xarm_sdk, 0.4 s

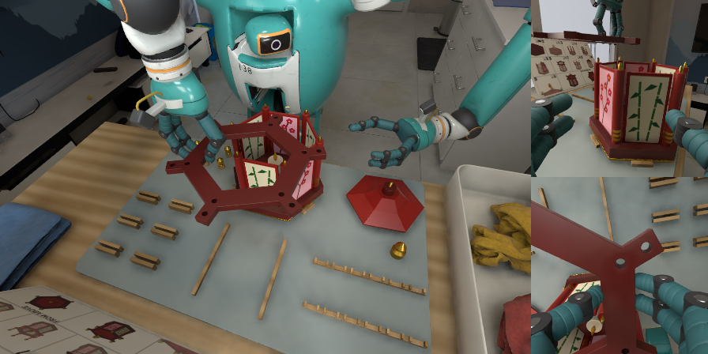R 510 17 1024, 0 1 -100, -11 -99 -1, 25, tips 0 -22 145, 12 20 146, -12 20 146. L 301 296 935, 50 -86 0, -86 -50 0, 89, tips 0 54 145, 12 -53 146, -12 -53 147. Base. Camera 796 265 1340, -62 -27 -74, -33 94 -7
right.set_servo_cartesian([510.3, 17.3, 1024.3, -179.6, -0.2, -6.1])
right.set_gripper_position(168)
right.move_thumb(0.0, -22.0, 144.9)
right.move_index(11.5, 20.0, 146.3)
right.move_middle(-11.5, 20.1, 146.3)
left.set_servo_cartesian([301.5, 296.1, 935.1, 24.3, -89.9, 95.9])
left.set_gripper_position(601)
left.move_thumb(0.0, 53.6, 145.2)
left.move_index(11.5, -52.6, 146.5)
left.move_middle(-11.5, -52.8, 146.8)
base.move(0.0, 0.0, 0.0)

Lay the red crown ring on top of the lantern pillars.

right.set_servo_cartesian([463.9, 29.0, 1021.8, -179.6, 0.1, 11.2])
right.set_gripper_position(67)
right.move_thumb(0.0, 5.0, 132.4)
right.move_index(11.5, -1.8, 138.5)
right.move_middle(-11.5, -1.7, 138.5)
left.set_servo_cartesian([301.6, 296.2, 935.1, 24.9, -89.9, 95.3])
left.set_gripper_position(604)
left.move_thumb(0.0, 53.9, 145.2)
left.move_index(11.5, -53.1, 146.3)
left.move_middle(-11.5, -53.4, 146.7)
base.move(0.1, 0.0, 0.0)
